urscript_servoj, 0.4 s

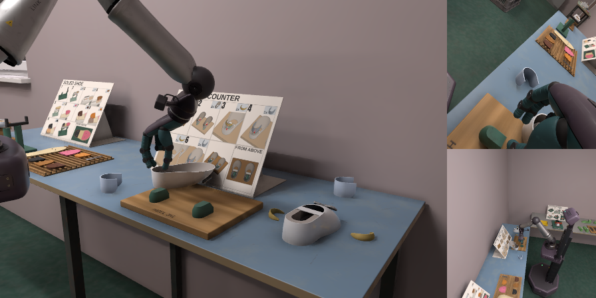R joints -5 43 -24 97 -134 -76 29, 458 3 894, -2 0 -100, -35 94 0, 30, tips 15 25 124, 24 70 125, 6 70 125, -10 40 66, -21 39 59. Torso joints 680. Base. Camera 24 -809 1160, 60 76 -24, 78 -62 0
servoj([-0.0922, 0.7573, -0.4126, 1.6895, -2.3389, -1.3337, 0.5011])
rq_move(176)
set_thumb([0.015, 0.025, 0.124])
set_index([0.024, 0.070, 0.125])
set_middle([0.006, 0.070, 0.125])
set_ring([-0.010, 0.040, 0.066])
set_little([-0.021, 0.039, 0.059])
set_torso([0.680])
set_base([0.000, 0.000, 0.0000])

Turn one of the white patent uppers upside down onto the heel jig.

servoj([-0.1036, 0.7982, -0.4211, 1.6550, -2.3678, -1.3774, 0.5620])
rq_move(209)
set_thumb([0.015, 0.032, 0.124])
set_index([0.024, 0.064, 0.125])
set_middle([0.006, 0.062, 0.125])
set_base([0.000, 0.000, 0.0001])
